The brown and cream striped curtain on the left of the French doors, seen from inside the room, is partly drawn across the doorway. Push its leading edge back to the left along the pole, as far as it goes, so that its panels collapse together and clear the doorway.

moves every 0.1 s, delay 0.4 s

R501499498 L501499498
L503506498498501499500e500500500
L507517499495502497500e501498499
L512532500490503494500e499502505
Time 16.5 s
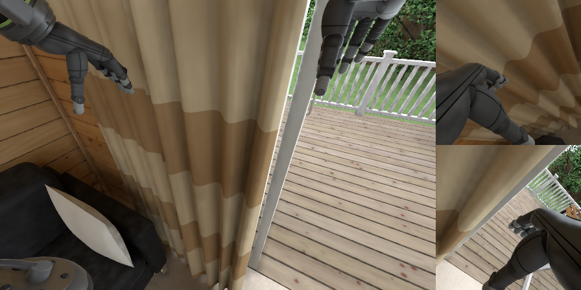C537 R535516311500600500545500589081t513490603i518589604m503589605r489590602l476588586e571484231 L450530327500600500455500411081t513510603i518411604m503411605r489410602l476412586e391515258

L517546500486504491500e496509514
L522558499483505489500e492518523
R500500499 L524565499481506487500e489528531
L526569497480506485500e488533533
L527570494480505484500
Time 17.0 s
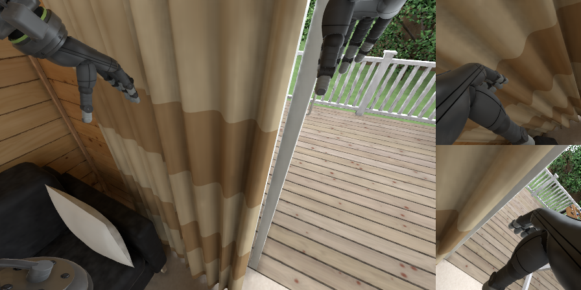C537 R535515311500600500546500589081t513490603i518589604m503589605r489590602l476588586e571484231 L453536328504600494453496412081t513510603i518411604m503411605r489410602l476412586e391515258

L528570491480504484500
L528569489481503484500
L529568487482503484500
L530568485483502483500
L531567483484500483500
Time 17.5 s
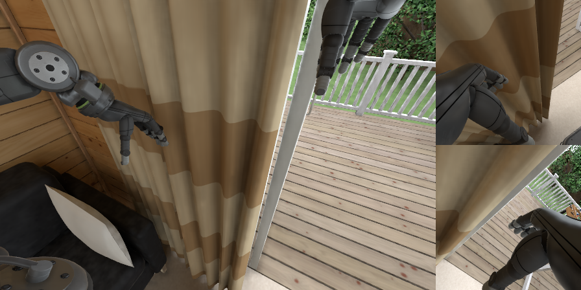C537 R535516311500600500545500589081t513490603i518589604m503589605r489590602l476588586e571484231 L463562326521592467444483419081t513510603i518411604m503410605r489410602l476412586e387525269

L533566481485499482500
L536564479487497482500
L539561478489495482500
L543557476491493482500
L547554474493491482500
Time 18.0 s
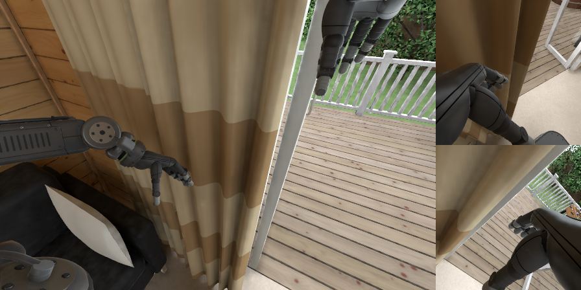C537 R535516311500600500545500589081t513490603i518589604m503589605r489590602l476588586e571484231 L475589321539574445437478426081t513510603i518411604m503410605r489410602l476412586e386537280

L550549472494489482500
L554545470495486482500
L556539469496483483500
L557533469497480484500
L558523471497478485500e527590483
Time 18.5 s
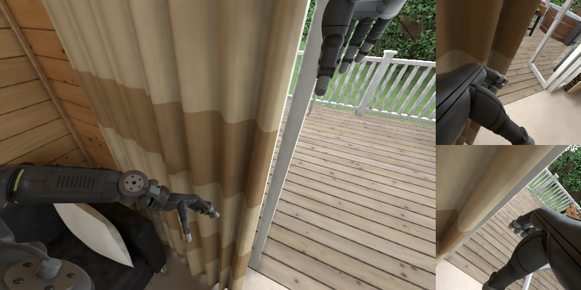C537 R535516311500600500545500589081t513490603i518589604m503589605r489590602l476588586e571484231 L493612312560552439437484424081t513510603i518411604m503410605r489410602l476412586e389553293

L558514473498476486500e534586478
L558504478498476488500e541578477
L557497483498475489500e547573474
L555491491498475491500e553566473
L552486498498474492500e558559473
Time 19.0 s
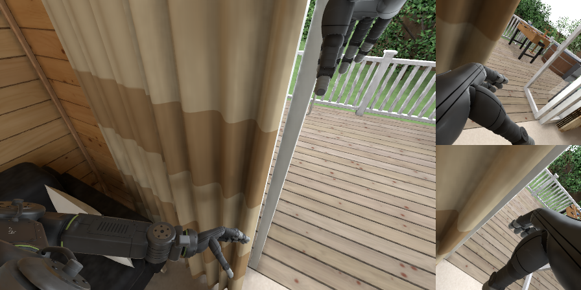C537 R535516311500600500545500589081t513490603i518589604m503589605r489590602l476588586e571484231 L516626301582532453453492412081t513510603i518411604m503410605r489410602l476412586e398584295

L548481508498474493500e561550475
L544477517498473494500e563543475
L539474527499473496500e564536476
L533472535500473497500
L526471541500474499500
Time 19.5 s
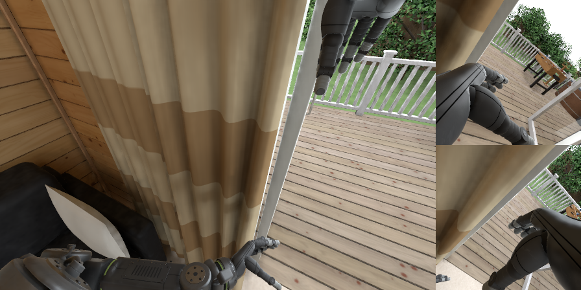C537 R535515311500600500546500589081t513490603i518589604m503589605r489590602l476588586e571484231 L536624297596519479480494402081t513510603i518411604m503410605r489410602l476412586e416613286

L519472543499475499500
L513474541499477500500
L509477536499480500500
L505483526500486500500
hold
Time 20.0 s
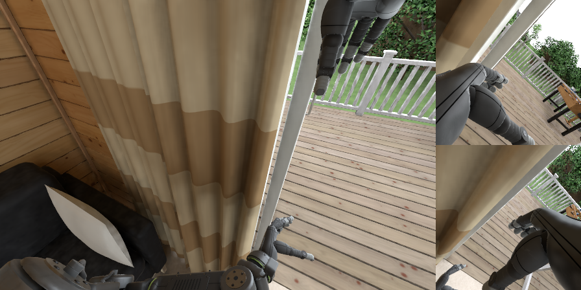C537 R535516311500600500546500589081t513490603i518589604m503589605r489590602l476588586e571484231 L552613310598513517518493402081t513510603i518411604m503410605r489410602l476412586e440626278

L500496507500496500500
hold
hold
hold
L494499503
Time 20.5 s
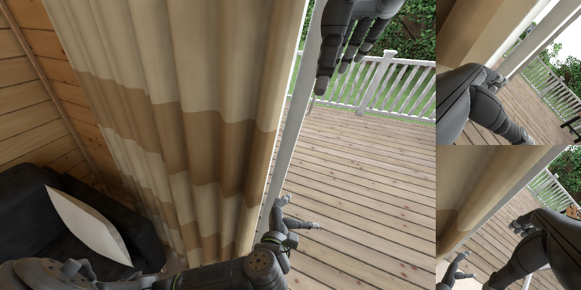C537 R534516311500600500545500589081t513490603i518589604m503589605r489590602l476588586e571484231 L555607322592513537538492408081t513510603i518411604m503410605r489410602l476412586e455628278

L487499507501499500500
L477499511501498500500
L470499515500498500500
L461500520500497501500
L454500525500497501500
L446499530500496501500
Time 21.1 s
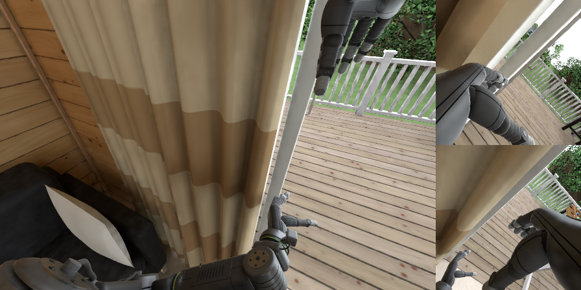C537 R534516311500600500545500589081t513490603i518589604m503589605r489590602l476588586e571484231 L554606324592513538539492408081t513510603i518411604m503410605r489410602l476412586e454628279

L440499533500495500500
L437499534500495500500
L436499535500495500500m500498499
L437499535500495501500m500497499
L437499535500495501500
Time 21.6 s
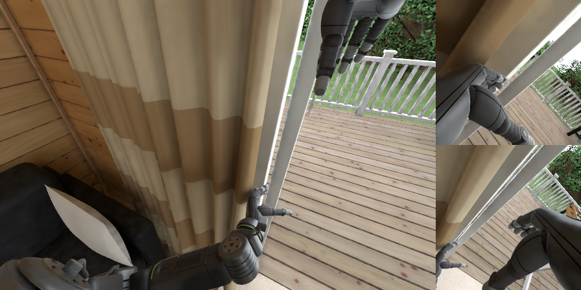C537 R534516311500600500545500589081t513490603i518589604m503589605r489590602l476588586e571484231 L541607331590514541542492410081t513510603i518411604m503411606r489410602l476412586e440626282

L437499534501495501500m500496499
L436499534501495501500
L436499534501495501500m500496499
L437499534500495501500
L437499534500495500500
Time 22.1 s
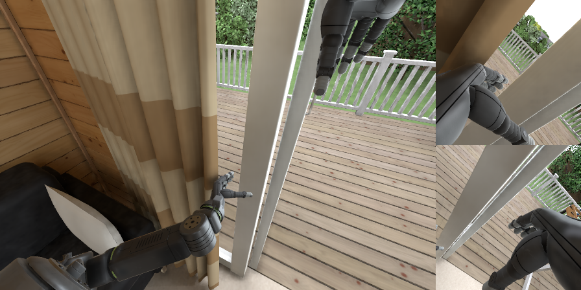C537 R534516311500600500545500589081t513490603i518589604m503589605r489590602l476588586e571484231 L516607345588515546547492412081t513510603i518411604m504412606r489410602l476412586e418615284

L437499534500494501500
L437499534500494501500
L437499534500494501500
L437499534500495501500
L437499534500495501500
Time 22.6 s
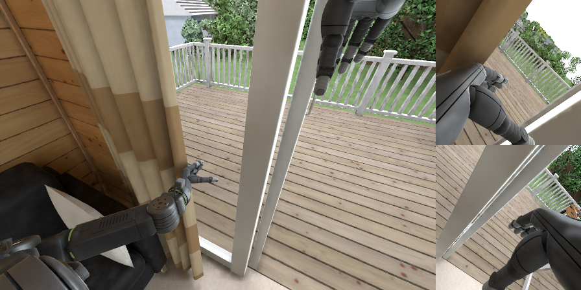C537 R534516311500600500545500589081t513490603i518589604m503589605r489590602l476588586e571484231 L491607359585515551553493415081t513510603i518411604m503410605r489410602l476412586e399597284

L440499532500495501500
L444499530500495500500
L451499526501495500500
L458499522e498495499
L467499517500497501500e498495500
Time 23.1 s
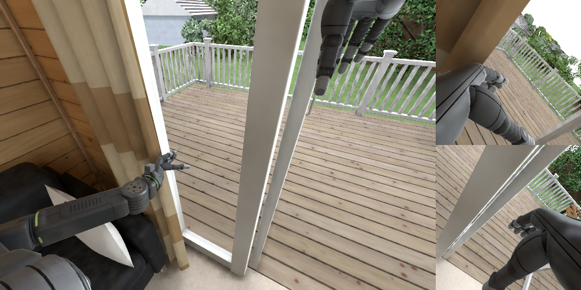C537 R535516311500600500545500589081t513490603i518589604m503589605r489590602l476588586e571484231 L466607373581516556558493419081t513510603i518411604m503410605r489410602l476412586e389583281

L474499513500497501500m500499499e499495502
L481499509
L486499506
L491499503
hold
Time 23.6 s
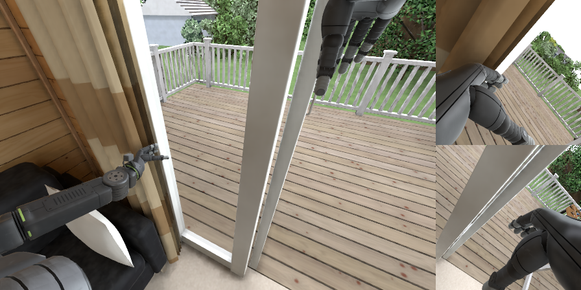C537 R535516311500600500545500589081t513490603i518589604m503589605r489590602l476588586e571484231 L444607385578516561562493422081t513510603i518411604m503410605r489410602l476412586e388581279

hold
Lm500495498
Lm500494498
Lm500493498
L501499496500501500500m500492498
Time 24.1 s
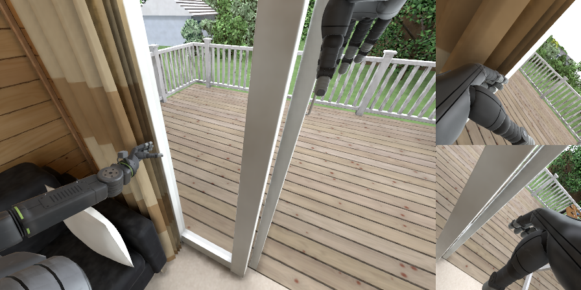C537 R535516311500600500545500589081t513490603i518589604m503589605r489590602l476588586e571484231 L439607388577517562564493423081t513510603i518411604m503413606r489410602l476412586e387581279

L507499489500503500500m500491497
L515500478500507500500
L521501464500510500500
L523502453501513500500m500502501
L520503446501514500500m500505502
L514505443501514500500
L508506442500514500500
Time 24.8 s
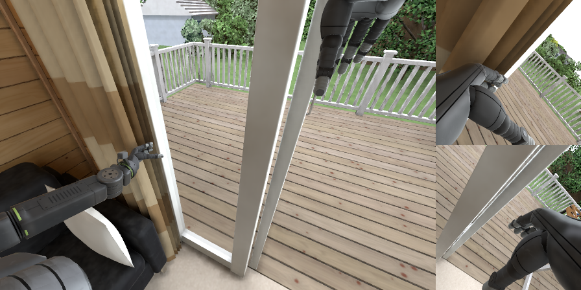C537 R534516311500600500545500589081t513490603i518589604m503589605r489590602l476588586e571484231 L441607385578517560562493422081t513510603i518411604m503406603r489410602l476412586e387580277

L503506446500513500500
L500505453500512500500
L499504465501509500500
L500502479
hold
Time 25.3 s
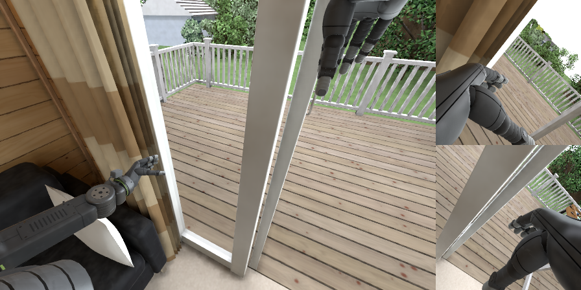C537 R535516311500600500546500589081t513490603i518589604m503589605r489590602l476588586e572484231 L448609366587517546548493412081t513510603i518411604m503410605r489410602l476412586e386585262

L501499496
L501499498500501500500
hold
hold
hold
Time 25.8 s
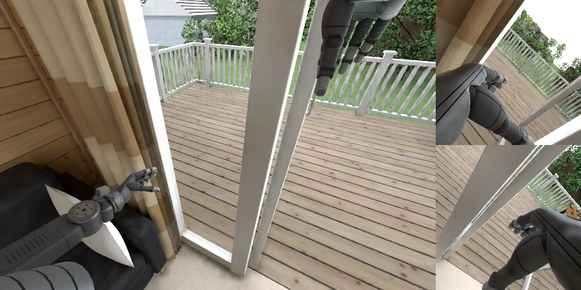C537 R535516311500600500545500589081t513490603i518589604m503589605r489590602l476588586e572484231 L448611353592517537538494408081t513510603i518411604m503410605r489410602l476412586e388589249

hold
hold
L500499499
hold
hold
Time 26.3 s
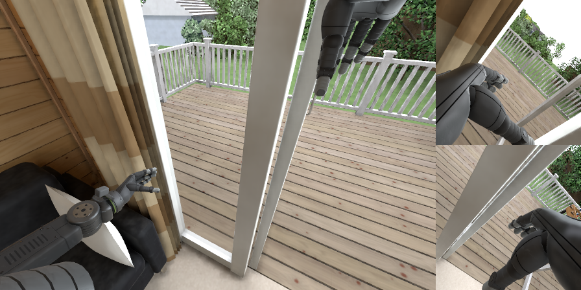C537 R535516311500600500545500589081t513490603i518589604m503589605r489590602l476588586e572484231 L448611352592517536537494407081t513510603i518411604m503410605r489410602l476412586e388589248

hold
hold
hold
hold
hold
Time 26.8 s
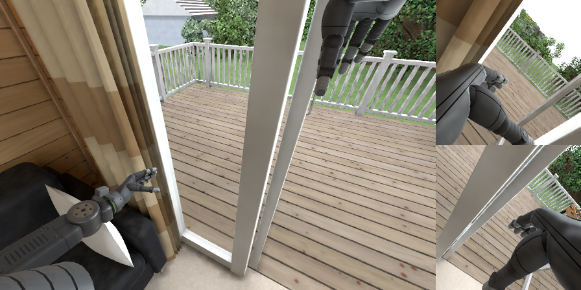C537 R535516311500600500545500589081t513490603i518589604m503589605r489590602l476588586e572484231 L448611352592517536537494407081t513510603i518411604m503410605r489410602l476412586e388589248

done
